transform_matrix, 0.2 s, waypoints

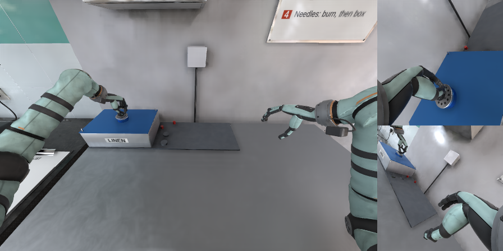R 514 -269 188, 20 26 -94, 86 41 30, 62, tips 13 2 105, 18 77 105, 3 77 105. L 668 326 137, 0 1 -100, -93 38 0, 0, tips 16 -43 101, 14 -56 104, 5 -38 53. Base. Head 1 27. Camera 179 2 446, 79 2 -61, 2 -100 0
right matrix: -0.462 0.863 0.202 0.514 0.875 0.408 0.260 -0.269 0.142 0.297 -0.944 0.188; gripper: 0.062; thumb: 0.013 0.002 0.105; index: 0.018 0.077 0.105; middle: 0.003 0.077 0.105
left matrix: -0.378 -0.926 0.004 0.668 -0.926 0.378 0.005 0.326 -0.006 -0.001 -1.000 0.137; gripper: 0.000; thumb: 0.016 -0.043 0.101; index: 0.014 -0.056 0.104; middle: 0.005 -0.038 0.053
base: 0.000 0.000 0.000
head: 0.025 0.473

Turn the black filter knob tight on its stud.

right matrix: -0.462 0.864 0.201 0.514 0.875 0.408 0.260 -0.269 0.142 0.296 -0.944 0.188; middle: 0.004 0.077 0.105
left matrix: -0.563 -0.827 0.004 0.669 -0.827 0.563 0.005 0.325 -0.006 0.000 -1.000 0.137; thumb: 0.014 -0.048 0.100; index: 0.014 -0.053 0.103
head: 0.027 0.474
